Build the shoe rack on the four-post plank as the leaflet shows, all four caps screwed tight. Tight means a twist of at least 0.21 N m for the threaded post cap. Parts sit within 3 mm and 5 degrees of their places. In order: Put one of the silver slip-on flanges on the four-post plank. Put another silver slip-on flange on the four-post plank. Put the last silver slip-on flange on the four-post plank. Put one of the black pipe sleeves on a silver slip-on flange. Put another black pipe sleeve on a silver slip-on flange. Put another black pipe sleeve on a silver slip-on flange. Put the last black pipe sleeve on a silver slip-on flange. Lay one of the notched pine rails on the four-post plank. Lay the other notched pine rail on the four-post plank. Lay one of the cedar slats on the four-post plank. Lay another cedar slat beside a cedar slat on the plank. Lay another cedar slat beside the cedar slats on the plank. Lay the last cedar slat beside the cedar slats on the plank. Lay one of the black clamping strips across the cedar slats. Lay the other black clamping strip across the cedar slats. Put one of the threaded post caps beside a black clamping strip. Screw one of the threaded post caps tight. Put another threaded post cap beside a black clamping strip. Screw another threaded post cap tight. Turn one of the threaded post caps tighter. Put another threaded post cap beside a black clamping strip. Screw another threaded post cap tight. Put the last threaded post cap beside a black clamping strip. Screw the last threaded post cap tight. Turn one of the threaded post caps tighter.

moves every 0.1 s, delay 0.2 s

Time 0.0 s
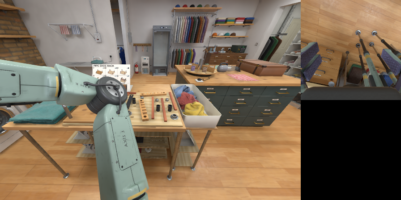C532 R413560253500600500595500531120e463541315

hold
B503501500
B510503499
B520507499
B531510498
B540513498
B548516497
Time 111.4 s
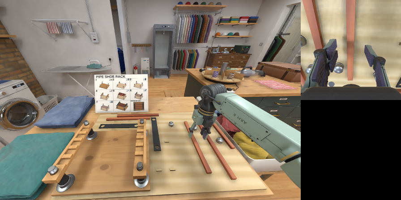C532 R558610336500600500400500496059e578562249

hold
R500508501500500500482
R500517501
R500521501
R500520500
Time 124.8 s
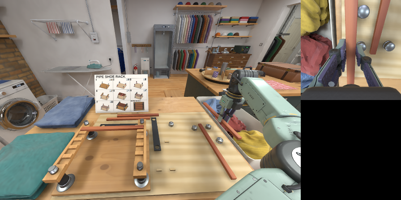C532 R599599356500600500401500490019e572559272

R500500500500500500500
hold
hold
R490498498500497500500
R478497495500493500500
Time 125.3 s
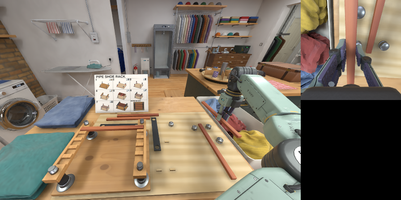C532 R597598356500600500401500488019e572558272

R464494492500489500500
R453493490500486501500
R446491489500484501500
R445489489499483501500
R445489489499483501500
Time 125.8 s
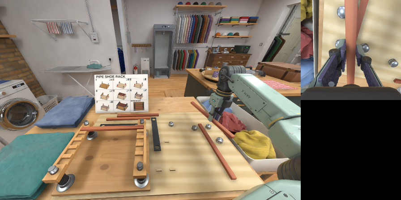C532 R579595352501600501405501470019e573556265

R445490488499483501500
R446491488500483501500
R446491489500483501500
R443490489499483501500
R444490489499483501500
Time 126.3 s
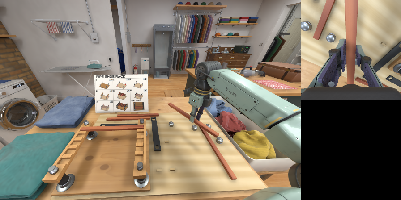C532 R550590346501600501419501441019e573552261

R443490489500483501500
R442490489500483501500e493497520
R443491490499483501500e492500526
R444492491499483501500
R445491491499483501500e486498530
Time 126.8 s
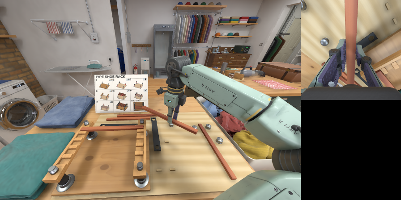C532 R519585340501600501442501418019e570549268

R444489490500482501500e483499533
R445490489500483501500
R444490488500483501500
R445490488500483501500
R445493488499483501500
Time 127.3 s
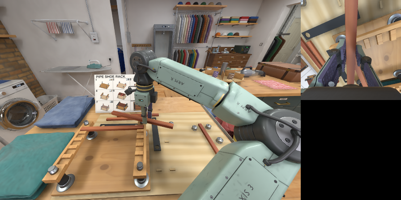C532 R489579334501600500471500404019e561547284

R446503489499484501500
R452515490500485501500
R465526493500489501500
R480532497500494501500
R492528499
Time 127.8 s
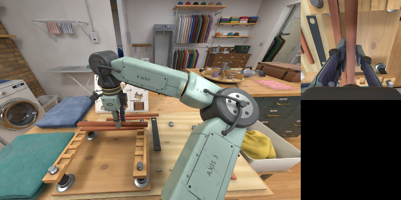C532 R461581328500600500501500400019e545542300

R498519500
R500509500
R501503500500500500500
hold
hold
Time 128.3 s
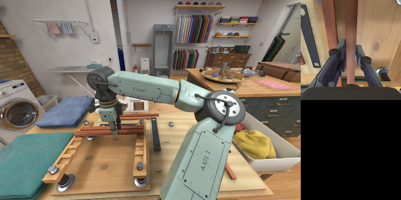C532 R457592327500600500504500400019e543547305

R500501500
R500503500
R500504500
R500504501
R500504500
R500504500
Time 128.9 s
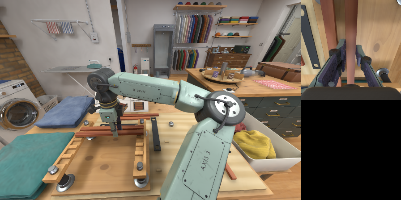C532 R457593327500600500504500400019e544547305

R500504500
R499504500
hold
R500501500
hold
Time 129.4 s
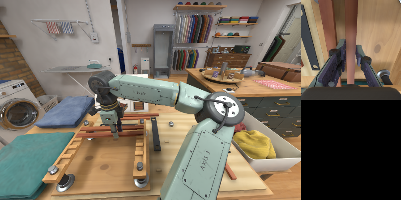C532 R457595327500600500504500400019e544548305

hold
R500501500500500500514
R500501500500500500509
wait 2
R500494499
R501483500
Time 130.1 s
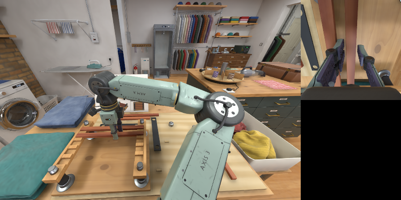C532 R457596327500600500504500400029e544548305

R512476500500504500500
R531476501500511499500
R547484501500517500500
R556496501500521500500
R560506500500522500500e538507455
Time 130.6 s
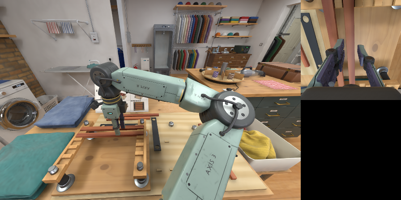C532 R463587327500600500497500400029e547545300

R561509501499522499500e534509455
R561509501499522499500
R560511501500522499500
R559512500500522499500
R559512498500522499500
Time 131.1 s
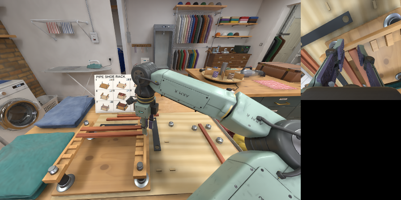C532 R495589328499600500457500410029e567550277

R559511498500522499500
R559510499500521499500
R560510500500522499500
R560511501500522500500
R559511500500521500500e500494471
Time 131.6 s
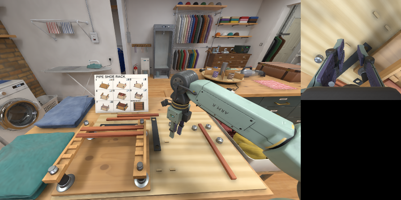C532 R528595327500600500425500434029e576557254

R559512499500522499500e497487472
R559511499500522498500e498494480
R560511500500522499500e500502487
R554513501501519499500
R542516502501515499500
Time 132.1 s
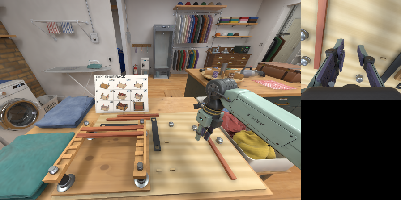C532 R560601327500600500404499471029e577557240

R528518502500511499500
R514518502
R504512502500502499500
R501505501
hold
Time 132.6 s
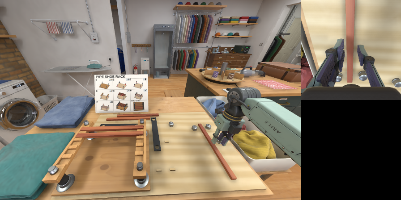C532 R580610327499600500400499495029e578561238

hold
hold
R499509501501499500512
R499518501
R500522500
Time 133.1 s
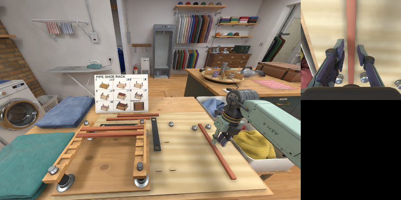C532 R581611327500600500400500496029e578562238

R500520500
R500515500
R500510500
R500505500
hold
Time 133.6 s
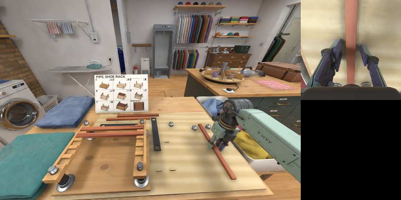C532 R580621327500600500400500495041e579567237

hold
R500500500500500500490
R500500500500500500490
R500500500500500500490
R500500500500500500464
hold
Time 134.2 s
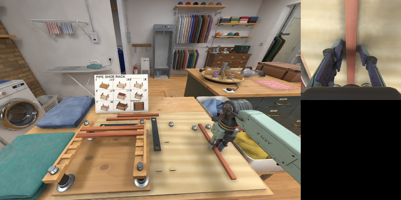C532 R580622327500600500400500495032e579567237

hold
hold
hold
hold
hold
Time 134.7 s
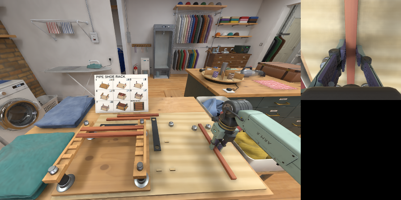C532 R580622327500600500400500495020e579567237

R499498500
R499488500
R499475500
R498459499
R495450499500499500500
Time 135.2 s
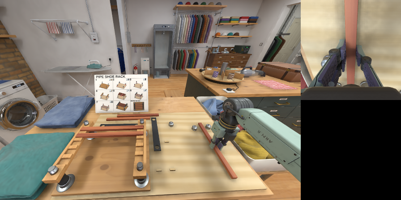C532 R580619327500600501400500495019e579566237

R492457499499497500500
R490470499499496500500
R493486499
hold
hold
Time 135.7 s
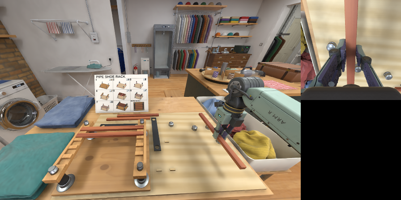C532 R576598327500600500400500491019e576556238

hold
hold
R499489500500499500500
R494477500500498500500
R478470499500493500500e496489505
R461469499500486500500e498494508
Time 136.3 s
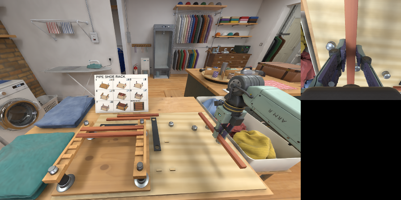C532 R576596327500600500400500491019e576555239

R449479499500482500500
R443490498500480500500
R442498495499479501500
R441500493499478501500
R442501494500479501500
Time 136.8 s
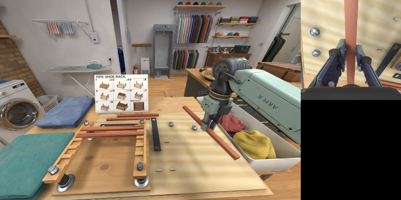C532 R555584326501600501406501466019e574551242

R442502495500479501500
R442502496499479501500
R440502496499478501500
R441502495500478501500e493499536
R440502495500479501500e490499541
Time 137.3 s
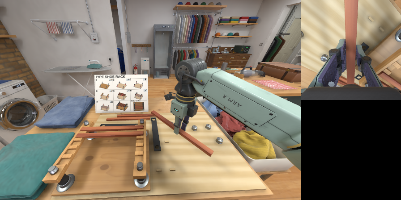C532 R523584323501600500427501432019e573549252

R440502496500479501500e485499547
R440501496499479501500e481502553
R440501496499478501500e475503556
R441502497500479501500e470498551
R440503496500479501500e465493545
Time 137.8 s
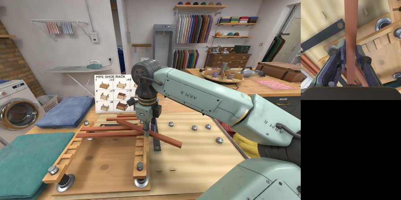C532 R491585321501600500460500408019e566548276

R442503495500480501500
R449507496500482501500
R460512498500486501500
R477515499500492501500
R491515500
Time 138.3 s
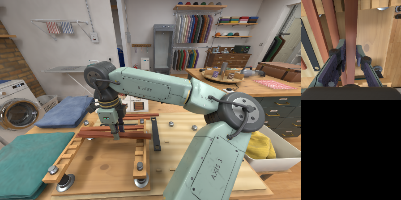C532 R460587318501600500497500400019e546544300

R498510500
hold
hold
hold
R499501500500500501500
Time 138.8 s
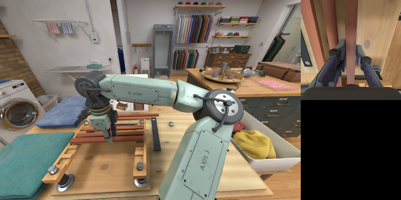C532 R454593318500600500504500400019e542546305

R499503500
R499504500
R499504500
R500504500
R500505500
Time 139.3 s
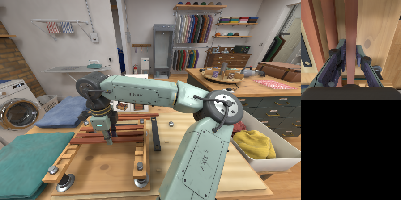C532 R454594318499600500504500400019e542546305

R500505500
R500504500
hold
hold
hold
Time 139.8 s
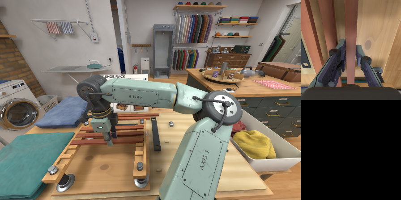C532 R454596318500600500504500400019e543547306

R500501501500500501514
R500501501500499501509
hold
R500500500500500500500
R500495499
R500487499
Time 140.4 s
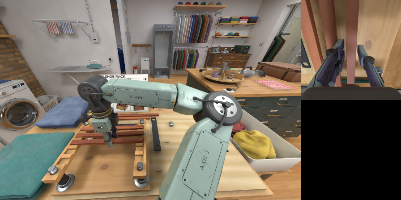C532 R454596318499600500505500400029e543548306

R500482500
R500483500
R500489499
R500495499
hold
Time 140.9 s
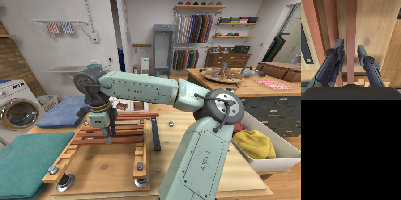C532 R454589318499600500504500400029e542545305

hold
R501491504501500500479
R501482511502500500500
R501487528506500500500
R502499546510500500500
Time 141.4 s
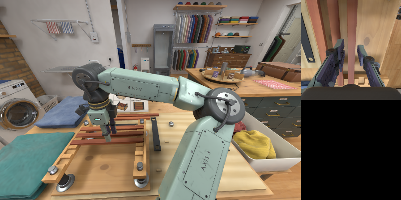C532 R454586319499600501505501400026e542544304

R502510556512500500500
R502517557513500500500e499517512
R502520557513500501500e499526516
R502522558513500501500e500524513
R502523559514500500500
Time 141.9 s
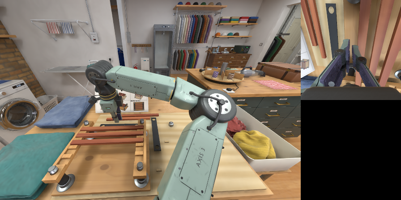C532 R455589345499598519505519402005e540547307

R501522558514500500500
R502522557514500501500
R503523555513500501500
R503525545511500501500
R502525532508500501500
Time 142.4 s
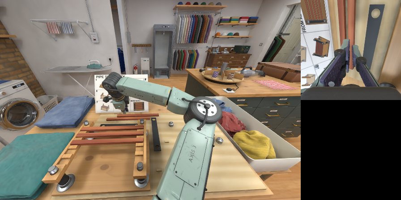C532 R456601376498591541504541409005e539557313

R501522518505500500500
R501517507503499500500
R500510502
hold
hold
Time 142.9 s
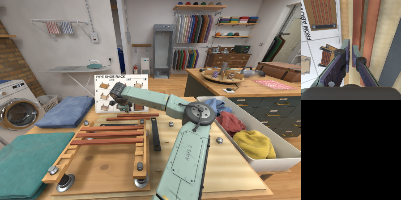C532 R457612388498587550504550413005e538564316

R500507499
R501514499
R501516499
R501513499
R500508499
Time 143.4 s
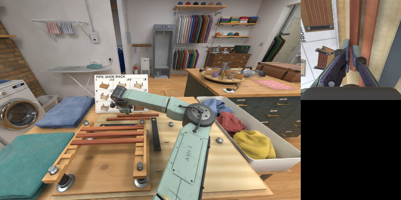C532 R457616388498587550504550414005e539565316

R500504500
R500501498
R500500495
R501500493
R501500493
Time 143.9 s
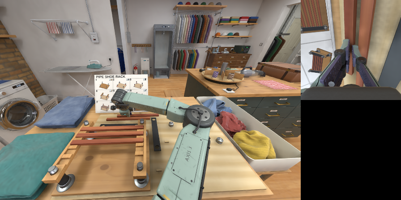C532 R457619387497587550504550414005e539567316

R500501495
R500500497
R499495499
R499490501499500500500
R499489500494501500500
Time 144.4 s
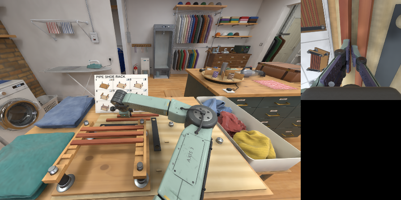C532 R457618384497587550504550413005e541567315

R500492498488501499500
R500493496484500499500
R500493495481500499500
R500491494479500499500
R500491494480499499500
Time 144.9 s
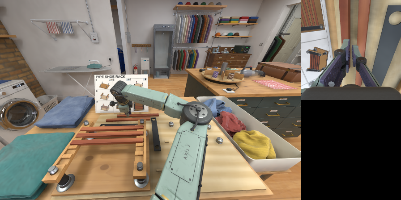C532 R457614383499594533504533406005e537564317

R500491495482500499500
R500493496486500499500
R500497498492500500500
R500499499497500500500
hold
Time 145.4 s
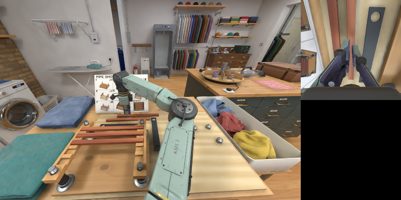C532 R457609381500600501505501400005e526563322

R500500500
hold
hold
hold
R501501500
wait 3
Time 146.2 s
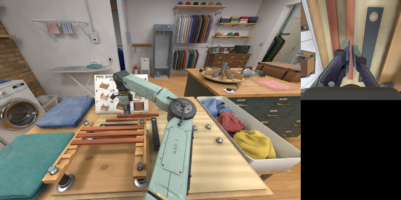C532 R457609381500600500505500400005e525564323

R500501501500500500527
R501503501
R501504500
R500505500
hold
hold
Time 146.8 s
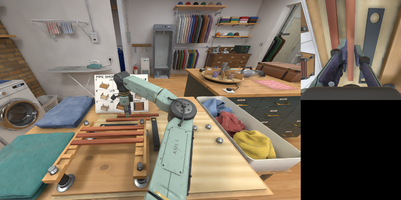C532 R458611381500600500505500400019e526564323

hold
hold
hold
R500500499
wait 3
R500508500
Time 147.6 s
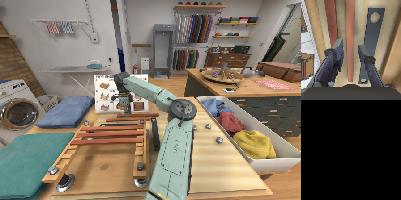C532 R458611381500600500505500400032e526565323

R500516501500499500500
R500521501
R500520500
R500515499
R501509499
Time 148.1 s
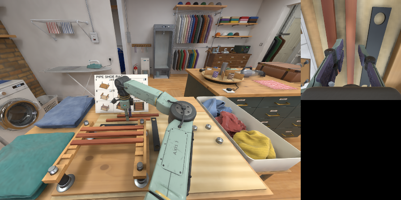C532 R458618381500600500506500400032e526567323

R501504500
hold
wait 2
R500500500500500500469
hold
hold
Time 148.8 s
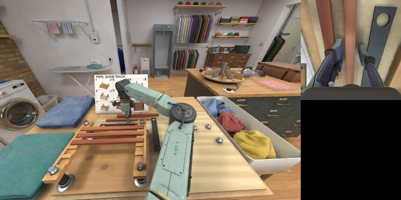C532 R458622381500600500506500400032e527570323

hold
hold
hold
hold
hold
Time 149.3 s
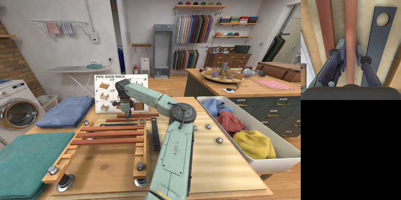C532 R458622381500600500506500400020e527570323

R500494500
R499483500
R499468500
R500454501
R500450500
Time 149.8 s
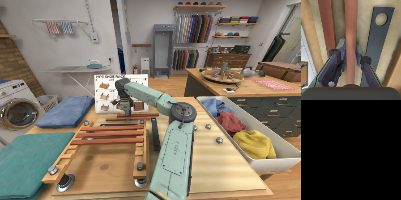C532 R458618381500600500506500400019e527568323

R500461498
R500478498
hold
hold
hold
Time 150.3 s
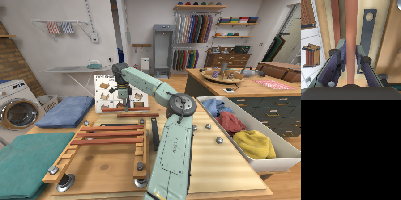C532 R458598380500600500506500400019e523558322

hold
R500488498
R499477494
R497469479
R496469462
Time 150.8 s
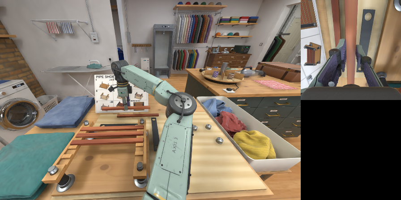C532 R458594380500600500506500400019e523557321

R495478448
R493489438499501500500e521493486
R493497435
R494500436
R494500435
